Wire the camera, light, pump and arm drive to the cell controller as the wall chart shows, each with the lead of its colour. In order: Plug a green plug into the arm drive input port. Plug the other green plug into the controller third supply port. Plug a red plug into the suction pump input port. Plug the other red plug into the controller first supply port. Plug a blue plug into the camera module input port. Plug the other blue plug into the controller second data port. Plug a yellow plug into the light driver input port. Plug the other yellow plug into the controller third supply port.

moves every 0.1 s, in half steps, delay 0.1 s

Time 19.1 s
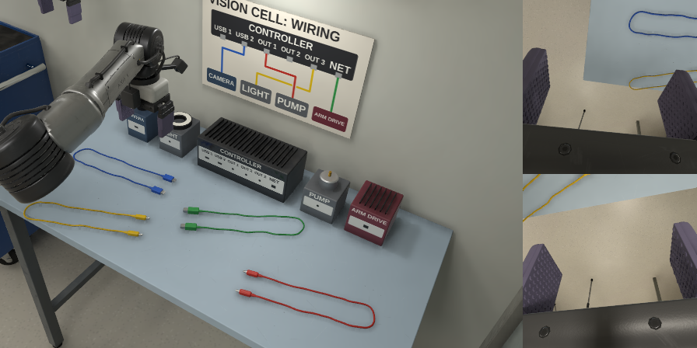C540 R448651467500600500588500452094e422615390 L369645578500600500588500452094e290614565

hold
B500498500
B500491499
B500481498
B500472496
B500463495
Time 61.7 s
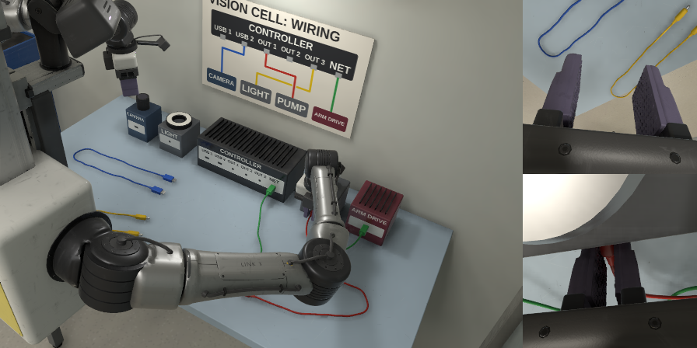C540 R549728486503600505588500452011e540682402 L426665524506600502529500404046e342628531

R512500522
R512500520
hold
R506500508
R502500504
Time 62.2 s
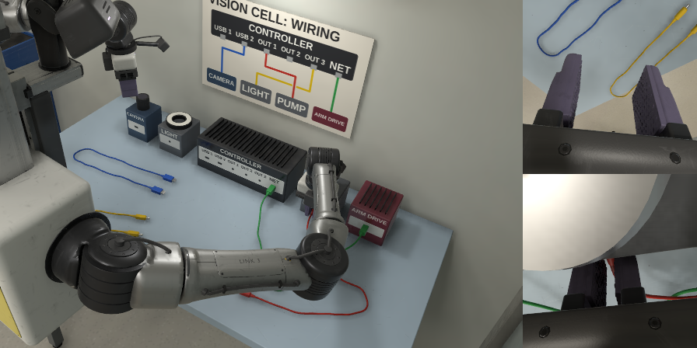C540 R550728487502600505588500452011e540681404 L426665523506600502529500404046e342628531

R500500500
R500500498
hold
hold
R498500498500500500510
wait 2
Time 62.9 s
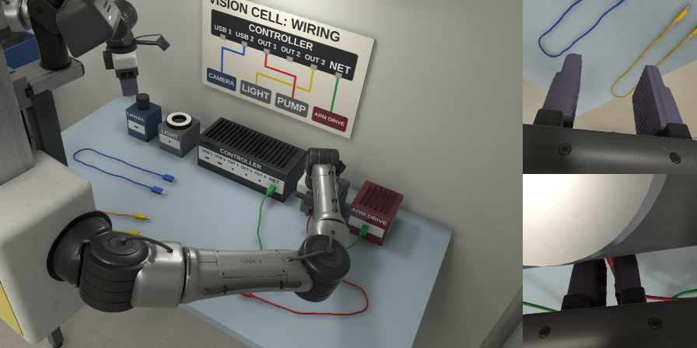C540 R550728487503600506588500452011e540682403 L426665524506600502529500404046e342628531

hold
hold
hold
R498490496500498500500
R494472488500494500500
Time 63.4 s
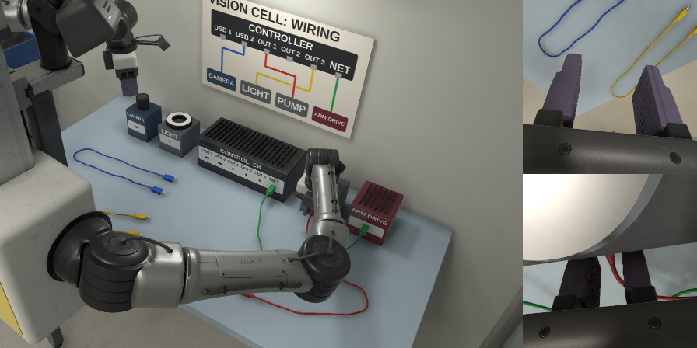C540 R550728487503600506588500452021e540682403 L426665524506600502529500404046e342628531

R485460474500484500500
R477460458500474500503
R473474449500466500505
R471490447500462500500
R469502449500462500508
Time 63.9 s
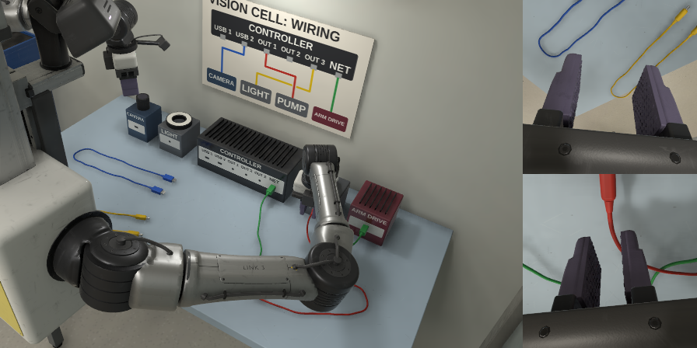C540 R546719479502600506595500468021e543678394 L426665524506600502529500404046e342628531

R469504451500462502500
R471502451498462502500
R471502449498462500500
R471502449500462500505
R471504449500462500500e503486448
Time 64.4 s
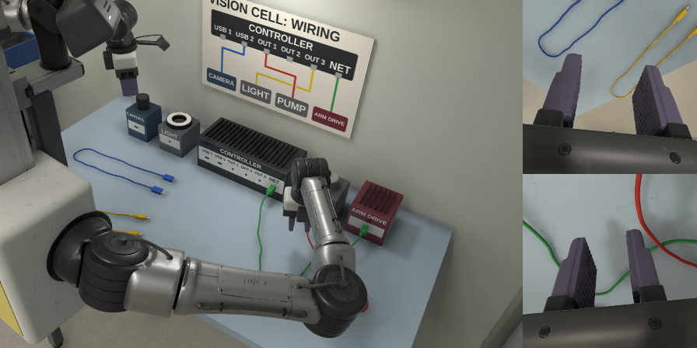C540 R538720465500600506600500502029e544678381 L426665524506600502529500404046e342628531

R471504449500462502503
R471502451500462502500
R471502451500462500503
R469502449498462500500
R471504449498462500500
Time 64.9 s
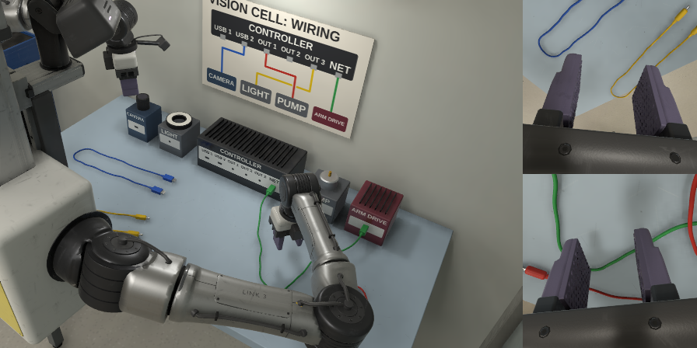C540 R530721452498600507593500537040e544675368 L426665524506600502529500404046e342628530

R471504449500462500500
R471506449500462500505
R471508449500462500500
R471512449500462502500
R471518449500462502500
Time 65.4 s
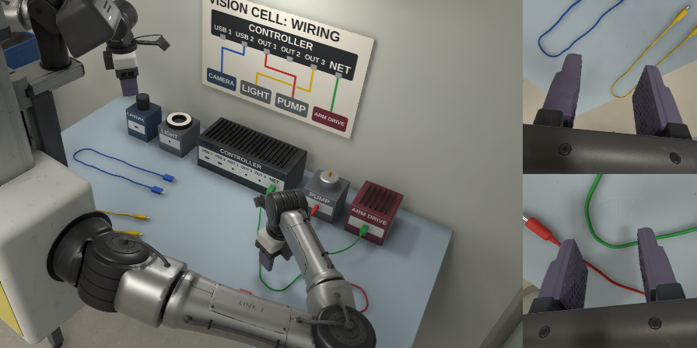C540 R523722438496600505575499566045e543673356 L426665524506600502529500404046e342628530

R471524451500464500500
R473528453498466500500
R477526460498470500500
R483520472500478500500
R492512484500488500500
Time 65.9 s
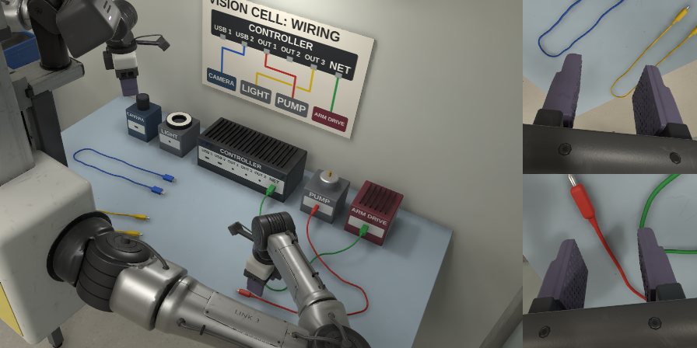C540 R516727426494600503552500585045e540671346 L426665524506600502529500404046e342628531

hold
hold
hold
R494506502500496500492
R490512504500490500481
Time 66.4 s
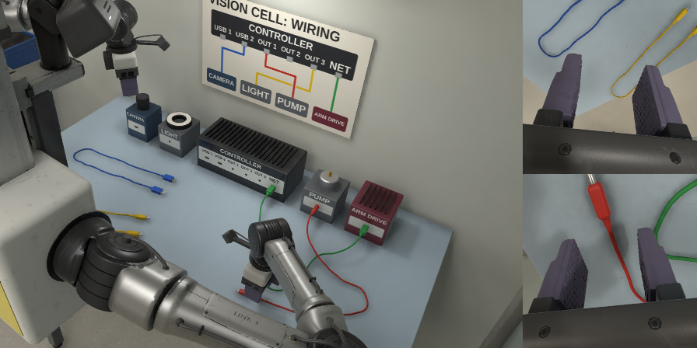C540 R514730424494600503545500589045e540671345 L426665524506600502529500404046e342628531

R486516506500488500500
R488518506502488500476
R490524504502490500500
R492528502500492500500
R496526502
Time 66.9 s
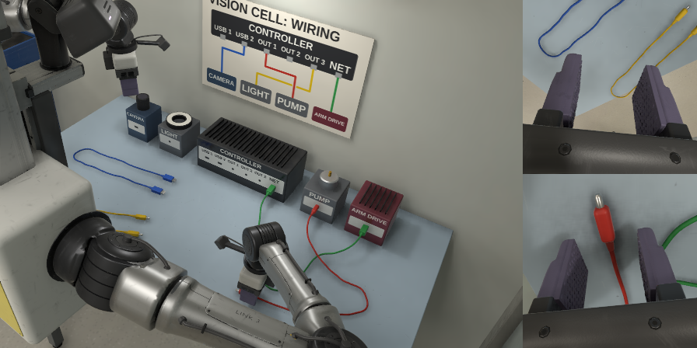C540 R512734425494600503537500593045e540674347 L426665524506600502529500404046e342628531

R498518502
R500510500
hold
hold
R502498500500500500479
hold
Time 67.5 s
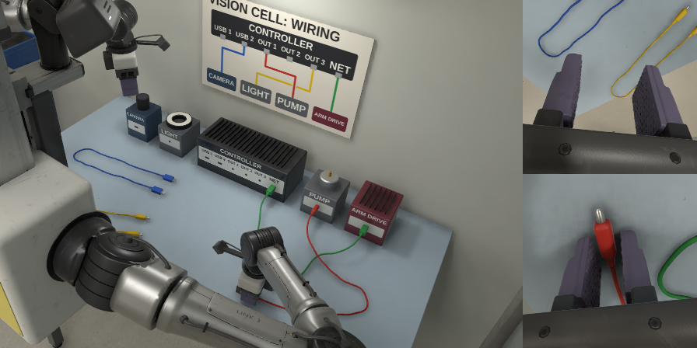C540 R511738425494600502535500594021e540675348 L426665524506600502529500404046e342628531

R500500500
hold
hold
hold
hold
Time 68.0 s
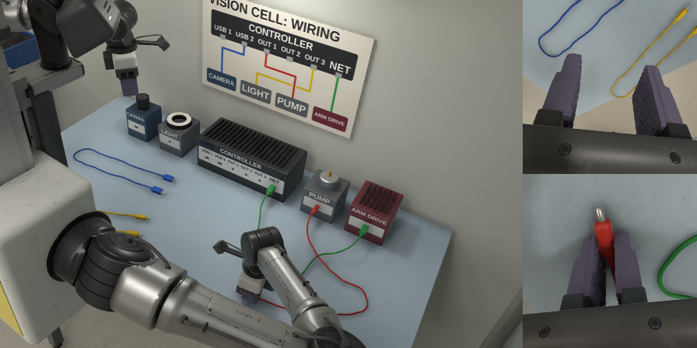C540 R511738425494600502535500594011e540675348 L426665524506600502529500404046e342628531

hold
R500498500
R500486504500508500500
R500470508500516500500
R498454516500526500500
R497446526500532500500
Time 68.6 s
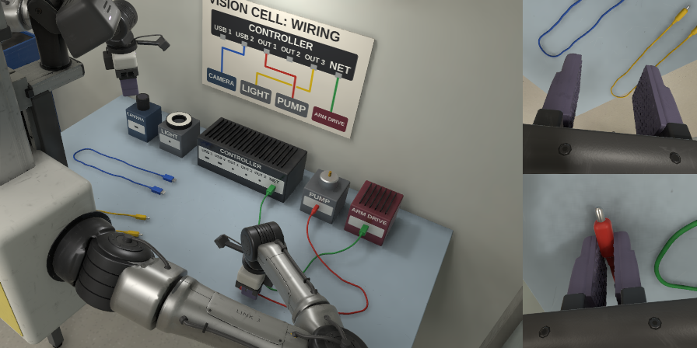C540 R511734426494600503542500591011e540675349 L426665524506600502529500404046e342628531

R493452540500536500500e513494540
R489462554500538500500e515504558
R487474568500538500500
R486484576500538500500
R486488578500538500500
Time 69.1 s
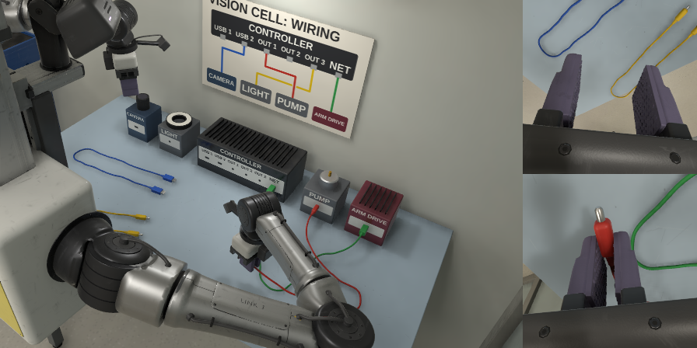C540 R508724439495600504570500572011e543675360 L426665524506600502529500404046e342628530

R488488578500538500500
R488486578500538500500
R486488578500540500500
R486488578502540500500
R486488578502538500500
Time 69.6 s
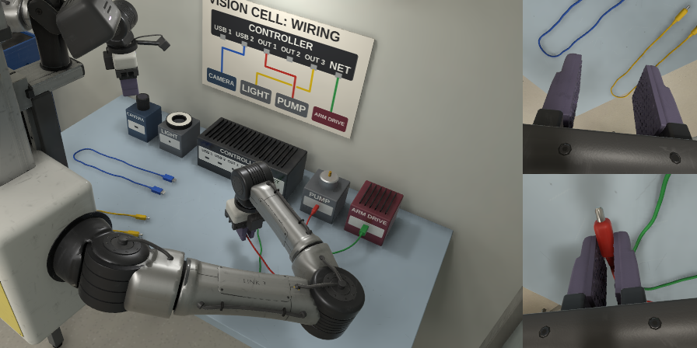C540 R505721460497600505591500542011e544681383 L426665524506600502529500404046e342628530

R486486578500538500500
R486486578500538500500
R486486578500538500500
R486488576500538500500
R486488578500538500500
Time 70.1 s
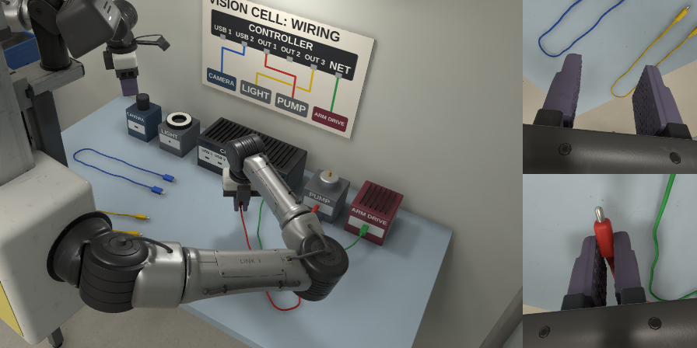C540 R501717481499600506600501509011e539683404 L426665524506600502529500404046e342628530

R488488578502538498500
R488488574502536498500
R487490566500532500500
R491492550500524500500
R495494534502518500500
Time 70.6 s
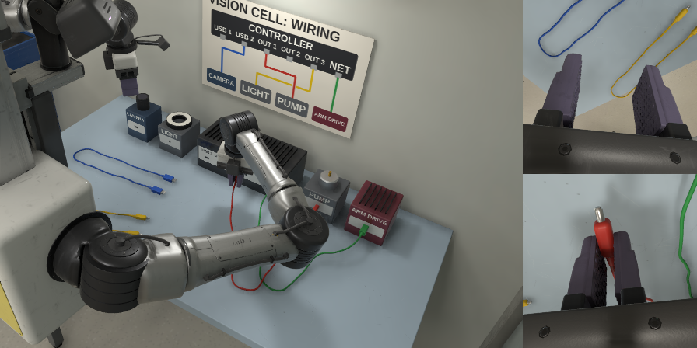C540 R497714500501600506597500477011e532682423 L426665524506600502529500404046e342628530

R498496516
R498498504500502500500
R500500500
hold
R498502502500502500500
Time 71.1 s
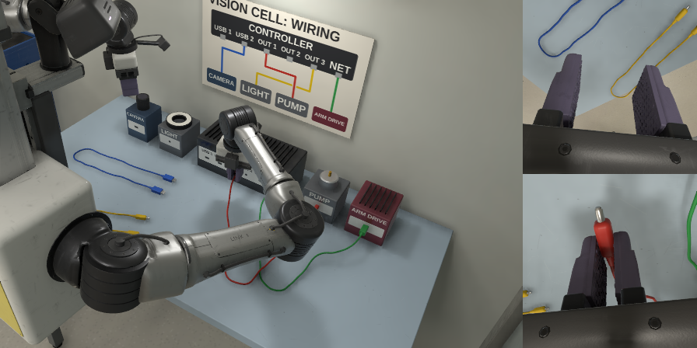C540 R497713503502600506596500471011e529682427 L426665524506600502529500404046e342628530

R486512512500508500500e492498512
R473526527500516500500
R459538541500524500500
R455548547500528500500
R469548543502520500500
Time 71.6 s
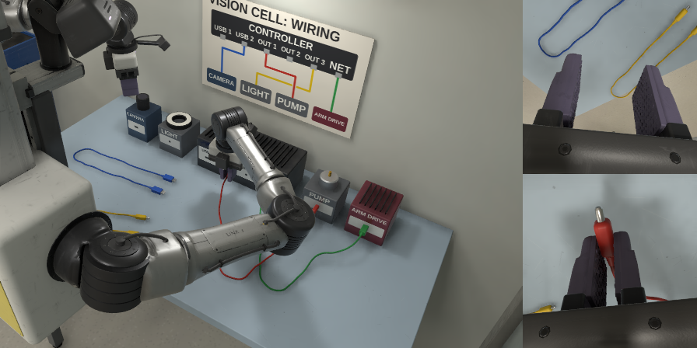C540 R490719509502600506591500459011e525683432 L426665524506600502529500404046e342628530

R489542532502510500500
R504528524
R510514518
R508504516
R508500516
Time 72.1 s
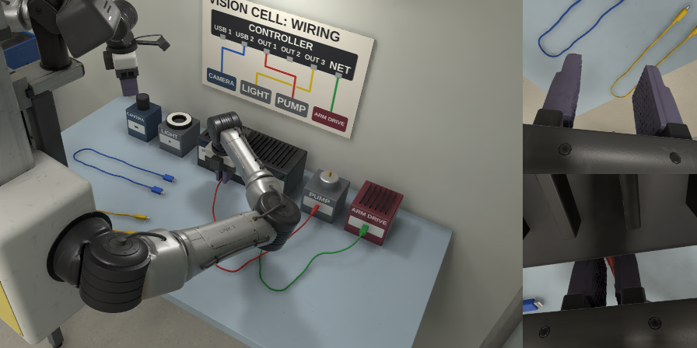C540 R489728516503600506588501452011e519687438 L426665524506600502529500404046e342628530

R508500516
R510498518
R512498520
R512500524502502498500
R512500522502502498500
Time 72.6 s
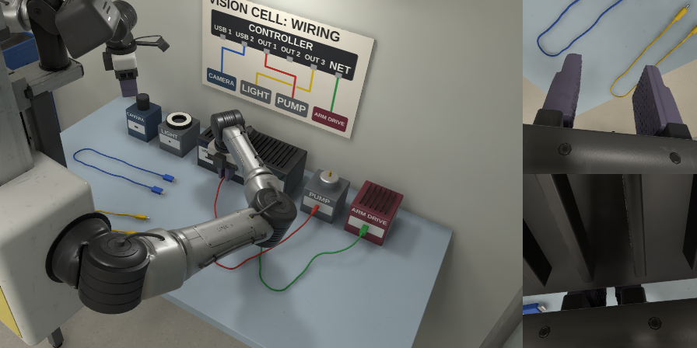C540 R490728519502600505588501452011e517686440 L426665523506600502529500404046e342628531

R508498514
R506498510
R504498504
R502498502
R500498500
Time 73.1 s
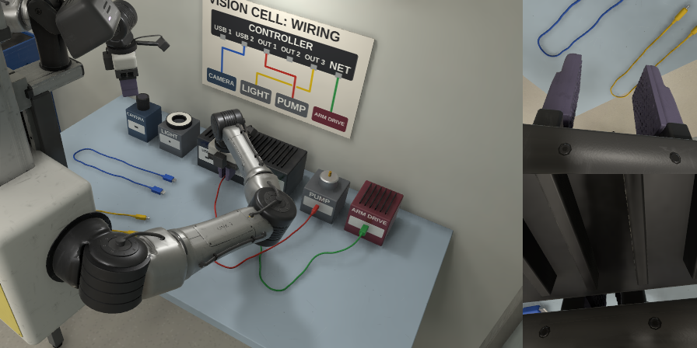C540 R490728520503600505588500452011e516687441 L426665524506600502529500404046e342628530

hold
hold
hold
R500498500500500500510
hold
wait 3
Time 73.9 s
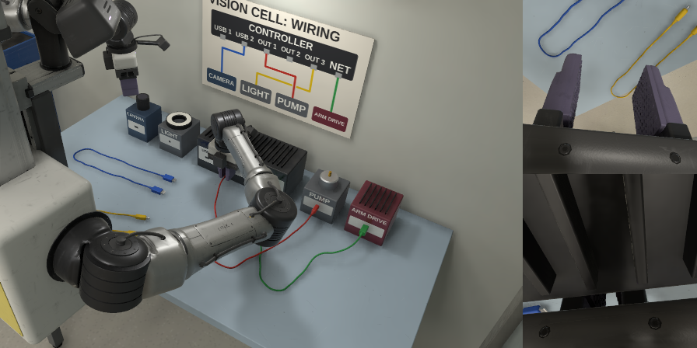C540 R490728520503600505588500452016e517687440 L426665524506600502529500404046e342628530

hold
R498490494 L502512500500504500500
R492472484 L506532502500508500500
R499456466502494500500 L514558502500514500500e510518508
R517452442502484500503 L520582502500522500500
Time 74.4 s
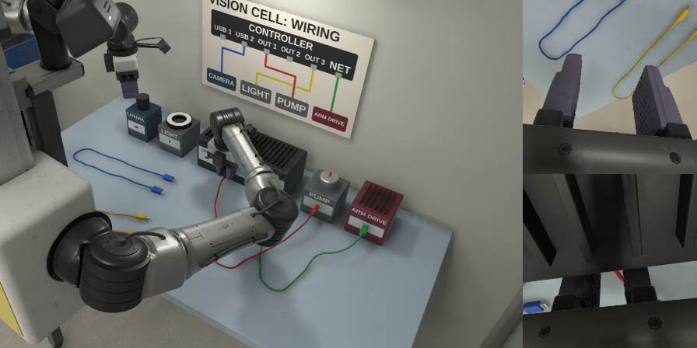C540 R490725518503600506588500452021e518686439 L426668524506600502526500404046e343629531

R540460423502476498505 L524600502500526500500
R554470411502468498500e564484415 L524608502500526500500
R560478409502464500509e564480405 L524608504500528500500
R562480407502464500500 L524608504500528500500
R564480407502464500503 L524608504500528500500
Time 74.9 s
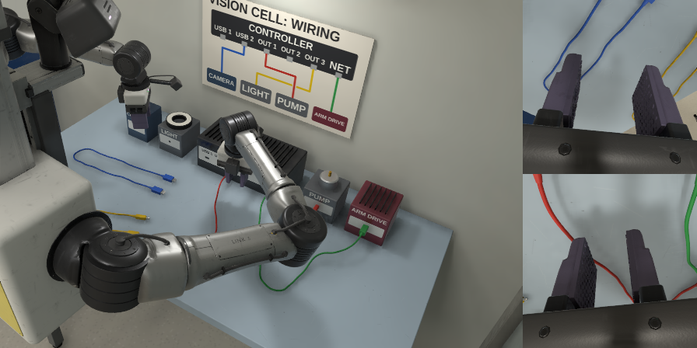C540 R499715499502600509596500473030e532682421 L432693525506600500504500400046e349641535

R562480407504464500500 L524608504500526500500e534548507
R562482407504464500503 L524606504500526500500
R562482409502464500500 L522600504502526500500
R562480409502464500503 L518582504502522498500
R562480409504464500500 L512558504500514498500
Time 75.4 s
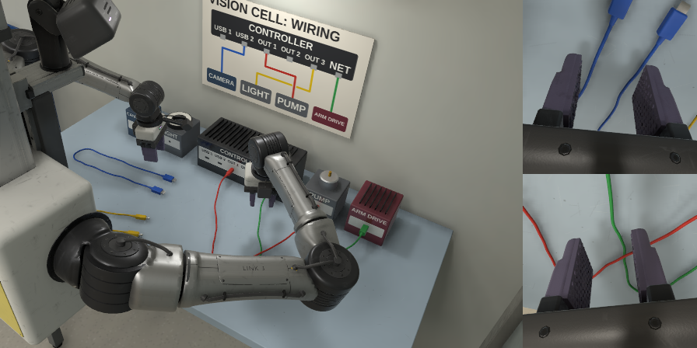C540 R516710475499599513600500505036e543678393 L439721526505600499480500402046e358655537

R560480407504464500503 L506534502500508500500
R560480409502464502500e500468390 L502516500
R558480411502464502503
R556482417502466500500
R547486429502472500500
